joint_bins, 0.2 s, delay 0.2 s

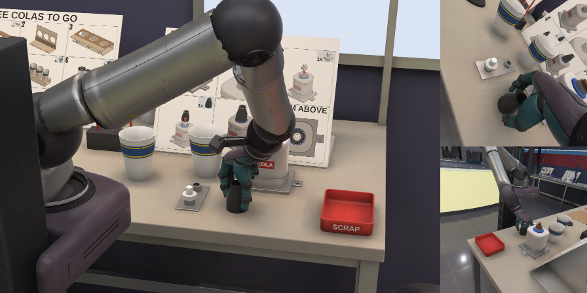R joints 79 61 50 107 -11 28 -84, 444 -175 25, 0 0 -100, 69 73 0, 47, tips 15 15 124, 24 77 125, 6 77 125, -10 43 56, -22 41 51. Torso joints 701. Base. Camera -789 -616 724, 85 33 -41, 36 -93 0

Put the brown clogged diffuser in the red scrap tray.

134 114 138 129 134 140 133 156 128 128 128 127 128 128 128 128 129 129 127 129 128 127 128 128 128 128 128
